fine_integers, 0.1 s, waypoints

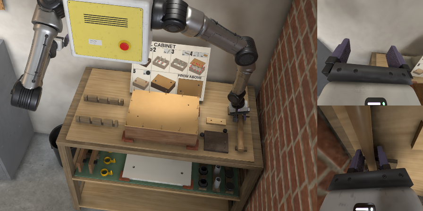R 183 -644 39, 0 -32 -95, 1 95 -32, 36. L 249 342 392, 97 5 -22, 3 -100 -8, 94. Base. Camera -1106 -267 1416, 69 4 -73, 11 -99 5
18263,-64375,3932,120,30961,-5107,3610,24860,34217,39178,-23889,446,-19104,9400,0,0,0

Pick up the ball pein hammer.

18241,-64355,3930,89,30998,-5272,10,24880,34217,39162,-23967,480,-19066,9400,0,10,0
